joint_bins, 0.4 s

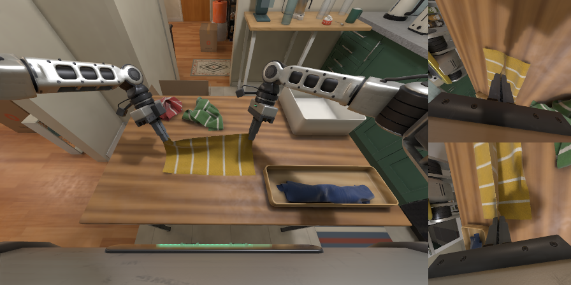R joints 76 32 -90 75 109 -91 -52, 432 -134 934, -45 23 -87, 89 11 -43, 2. L joints 92 38 -119 76 134 -77 107, 425 176 935, -44 -37 -81, 90 -19 -40, 2. Torso joints 475. Base. Head 0 54. Camera 113 0 1338, 58 0 -81, 0 -100 0

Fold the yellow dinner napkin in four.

123 111 120 90 130 128 104 7 112 110 130 92 132 121 111 7 128 128 128 128 128 128
